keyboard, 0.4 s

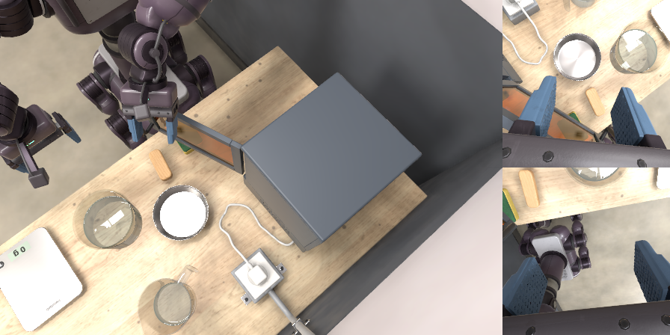R -405 670 249, 0 100 0, -77 0 -64, 94. L -199 676 284, -4 79 -62, -100 1 7, 60. Camera 997, 0 95 30, 100 0 0

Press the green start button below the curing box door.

L> a6 f48 s9 e1
